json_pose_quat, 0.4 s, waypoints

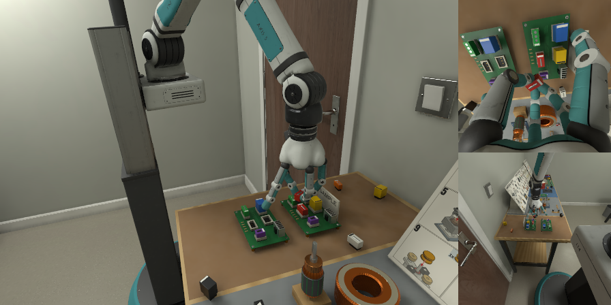R 277 -513 96, 1 0 -100, 38 -92 0, 11, tips 0 -14 145, 89 -29 145, 7 11 146, -7 11 145, -95 -31 143. Base. Camera -44 -975 458, 27 87 -40, 94 -33 -8
{"arm": {"position": [0.277, -0.513, 0.096], "rotation": [0.002, 0.981, 0.194, 0.003], "gripper": 0.011, "thumb": [0.000, -0.014, 0.145], "index": [0.089, -0.029, 0.145], "middle": [0.007, 0.011, 0.146], "ring": [-0.007, 0.011, 0.145], "little": [-0.095, -0.031, 0.143]}, "base": [0.000, 0.000, 0.000]}

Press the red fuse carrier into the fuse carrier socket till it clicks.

{"arm": {"position": [0.197, -0.492, 0.096], "rotation": [-0.001, 0.849, 0.529, 0.000], "gripper": 0.009, "thumb": [0.000, 0.013, 0.124], "middle": [-0.005, -0.013, 0.127], "ring": [0.003, -0.010, 0.129], "little": [-0.100, -0.033, 0.139]}}
